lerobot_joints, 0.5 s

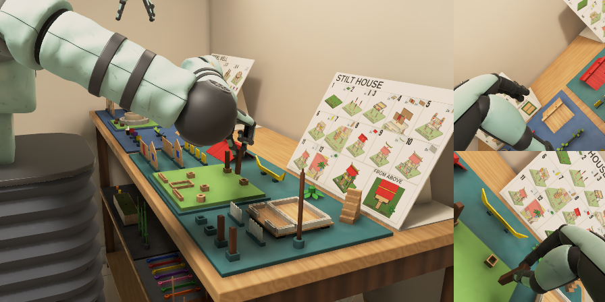R joints 56 36 -60 108 61 -105 107, 487 -67 113, 0 0 -100, 100 0 0, 0, tips 14 29 104, 14 45 106, 5 38 53. L joints -12 98 47 115 125 -99 58, 375 417 410, -1 0 -100, -100 0 1, 81, tips 13 10 103, 18 -89 104, 3 -90 105. Torso joints 304. Base. Camera 77 -902 388, 40 87 -28, 91 -41 0
{"right_j1.pos": 56.4, "right_j2.pos": 35.7, "right_j3.pos": -59.8, "right_j4.pos": 107.5, "right_j5.pos": 60.9, "right_j6.pos": -104.9, "right_j7.pos": 106.9, "right_grip.pos": 0, "right_thumb_x.pos": 13.9, "right_thumb_y.pos": 29.3, "right_thumb_z.pos": 104.0, "right_index_x.pos": 13.8, "right_index_y.pos": 45.0, "right_index_z.pos": 105.9, "right_middle_x.pos": 5.2, "right_middle_y.pos": 37.5, "right_middle_z.pos": 53.1, "left_j1.pos": -11.9, "left_j2.pos": 97.9, "left_j3.pos": 47.1, "left_j4.pos": 115.0, "left_j5.pos": 124.7, "left_j6.pos": -98.6, "left_j7.pos": 58.4, "left_grip.pos": 100, "left_thumb_x.pos": 12.7, "left_thumb_y.pos": 10.3, "left_thumb_z.pos": 103.3, "left_index_x.pos": 17.8, "left_index_y.pos": -89.0, "left_index_z.pos": 104.3, "left_middle_x.pos": 3.4, "left_middle_y.pos": -89.5, "left_middle_z.pos": 105.3, "t1.pos": 303.5, "forward.pos": 0.0, "left.pos": 0.0, "turn_left.pos": 0.0}

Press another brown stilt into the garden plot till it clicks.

{"right_j1.pos": 59.0, "right_j2.pos": 30.7, "right_j3.pos": -61.8, "right_j4.pos": 98.8, "right_j5.pos": 57.8, "right_j6.pos": -99.9, "right_j7.pos": 104.4, "right_grip.pos": 0, "right_thumb_x.pos": 18.2, "right_thumb_y.pos": 57.1, "right_thumb_z.pos": 90.5, "right_index_x.pos": 19.7, "right_index_y.pos": 15.8, "right_index_z.pos": 89.8, "right_middle_x.pos": 5.2, "right_middle_y.pos": 37.0, "right_middle_z.pos": 53.8, "left_j1.pos": -11.9, "left_j2.pos": 97.9, "left_j3.pos": 47.2, "left_j4.pos": 115.0, "left_j5.pos": 124.8, "left_j6.pos": -98.7, "left_j7.pos": 58.5, "left_grip.pos": 100, "left_thumb_x.pos": 12.7, "left_thumb_y.pos": 10.3, "left_thumb_z.pos": 103.3, "left_index_x.pos": 17.8, "left_index_y.pos": -89.0, "left_index_z.pos": 104.3, "left_middle_x.pos": 3.4, "left_middle_y.pos": -89.5, "left_middle_z.pos": 105.3, "t1.pos": 303.3, "forward.pos": 0.0, "left.pos": 0.1, "turn_left.pos": 0.0}
